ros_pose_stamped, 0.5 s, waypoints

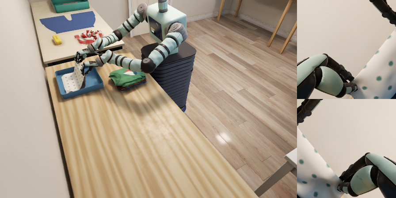R 695 -81 113, 59 1 -81, 80 11 59, 0, tips 10 29 105, 17 41 105, 3 43 105. L 693 76 114, 59 1 -81, -80 10 -59, 1, tips 14 -28 105, 18 -42 105, 2 -41 105. Base. Camera 789 1158 851, -34 -63 -69, -89 46 1
right_pose: {position: {x: 0.6953, y: -0.0814, z: 0.1127}, orientation: {x: 0.632, y: 0.710, z: 0.210, w: 0.229}}
right_gripper: {position: 0.0000}
right_thumb: {thumb_x: 0.0099, thumb_y: 0.0294, thumb_z: 0.1047}
right_index: {index_x: 0.0175, index_y: 0.0409, index_z: 0.1050}
right_middle: {middle_x: 0.0035, middle_y: 0.0431, middle_z: 0.1052}
left_pose: {position: {x: 0.6928, y: 0.0761, z: 0.1139}, orientation: {x: -0.637, y: 0.705, z: -0.205, w: 0.233}}
left_gripper: {position: 0.0006}
left_thumb: {thumb_x: 0.0142, thumb_y: -0.0285, thumb_z: 0.1049}
left_index: {index_x: 0.0182, index_y: -0.0420, index_z: 0.1054}
left_middle: {middle_x: 0.0020, middle_y: -0.0413, middle_z: 0.1053}
base: {forward: 0.0000, left: 0.0000, turn_left: 0.000}

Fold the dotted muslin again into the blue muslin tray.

right_pose: {position: {x: 0.6779, y: -0.0823, z: 0.0949}, orientation: {x: 0.641, y: 0.720, z: 0.180, w: 0.196}}
right_thumb: {thumb_x: 0.0146, thumb_y: 0.0534, thumb_z: 0.0950}
right_index: {index_x: 0.0159, index_y: 0.0272, index_z: 0.0986}
right_middle: {middle_x: 0.0038, middle_y: 0.0360, middle_z: 0.1017}
left_pose: {position: {x: 0.6760, y: 0.0754, z: 0.0966}, orientation: {x: -0.644, y: 0.716, z: -0.179, w: 0.202}}
left_gripper: {position: 0.0000}
left_thumb: {thumb_x: 0.0153, thumb_y: -0.0519, thumb_z: 0.0953}
left_index: {index_x: 0.0159, index_y: -0.0274, index_z: 0.0983}
left_middle: {middle_x: 0.0037, middle_y: -0.0344, middle_z: 0.1015}
base: {forward: 0.0000, left: -0.0001, turn_left: -0.001}
